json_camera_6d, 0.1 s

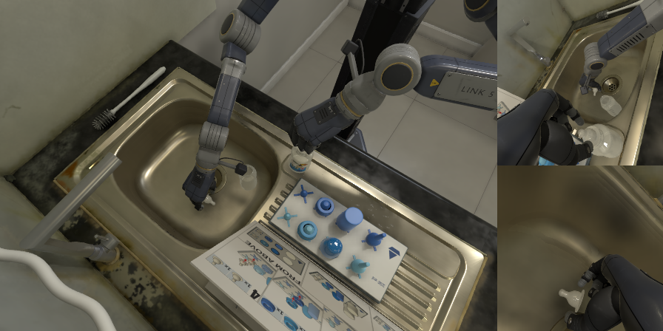R -131 105 850, 3 41 91, -54 78 -33, 26, tips 15 18 124, 15 76 125, 6 43 75, -10 40 66, -21 39 60. L 133 -59 624, 4 41 91, 97 -22 6, 15, tips 15 -26 124, 15 -67 125, 6 -44 74, -10 -40 66, -22 -39 59. Base. Camera 835, -4 -41 -91
{"right": {"position": [-0.131, 0.105, 0.850], "rotation": [0.844, 0.477, -0.246, -0.535, 0.778, -0.329], "gripper": 0.026, "thumb": [0.015, 0.018, 0.124], "index": [0.015, 0.076, 0.125], "middle": [0.006, 0.043, 0.075], "ring": [-0.010, 0.040, 0.066], "little": [-0.021, 0.039, 0.060]}, "left": {"position": [0.133, -0.059, 0.624], "rotation": [-0.227, -0.885, 0.406, 0.973, -0.223, 0.059], "gripper": 0.015, "thumb": [0.015, -0.026, 0.124], "index": [0.015, -0.067, 0.125], "middle": [0.006, -0.044, 0.074], "ring": [-0.010, -0.040, 0.066], "little": [-0.022, -0.039, 0.059]}, "base": [0.000, 0.000, 0.000]}

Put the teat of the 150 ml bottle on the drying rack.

{"right": {"position": [-0.130, 0.104, 0.852], "rotation": [0.844, 0.477, -0.245, -0.535, 0.778, -0.329], "gripper": 0.020, "thumb": [0.015, 0.023, 0.124], "index": [0.015, 0.072, 0.125], "middle": [0.006, 0.044, 0.074], "ring": [-0.010, 0.041, 0.066], "little": [-0.021, 0.039, 0.060]}, "left": {"position": [0.133, -0.059, 0.624], "rotation": [-0.226, -0.886, 0.405, 0.973, -0.222, 0.058], "gripper": 0.009, "thumb": [0.015, -0.030, 0.124], "index": [0.015, -0.064, 0.125], "middle": [0.006, -0.044, 0.075], "ring": [-0.010, -0.040, 0.067], "little": [-0.021, -0.039, 0.060]}, "base": [0.000, 0.000, 0.000]}
